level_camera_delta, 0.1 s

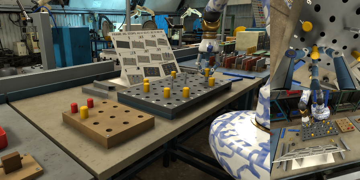R 326 213 959, 0 100 0, -70 0 72, 17, tips 0 -18 146, 15 8 146, -12 7 145. Base. Camera 298, -1 29 96, 100 2 0

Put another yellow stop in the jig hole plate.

R500502500500500500486t500520489i477483483m522487484
